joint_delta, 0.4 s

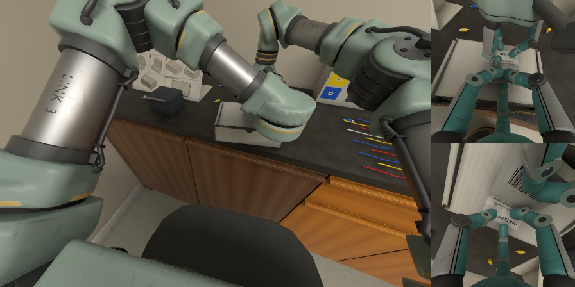R joints 111 3 -104 50 -104 115 95, 602 -25 88, 0 0 -100, -4 100 0, 23, tips 0 -20 146, 18 10 147, -16 10 146. L joints 126 2 -111 118 -151 104 37, 525 -30 115, 85 6 -53, 37 -78 50, 4, tips 0 9 146, 8 -2 147, -10 -7 148. Torso joints 296. Base. Head 13 46. Camera 105 17 378, 68 15 -72, 22 -98 0

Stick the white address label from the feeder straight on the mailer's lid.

R493499499497500497498504t500500500i500501500m496501501 L555561555601578517464520t500513501i512491499m489495497 B500500500
